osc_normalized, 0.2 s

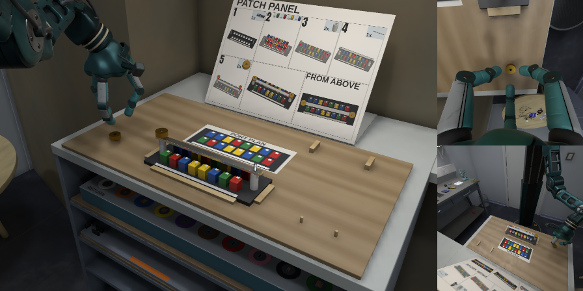R 587 20 81, 1 1 -100, -48 88 0, 38, tips 0 -27 152, 24 14 153, -23 14 152. Base. Camera -178 -289 464, 86 9 -51, 10 -99 0

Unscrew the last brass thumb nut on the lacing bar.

[-0.038, -0.076, 0.063, -0.005, 0.002, -0.217, 0.49, 0.000, 0.000, 0.000, 0.000, 0.000, 0.000, 0.000, 0.000, 0.000, 0.000, 0.000, 0.000]
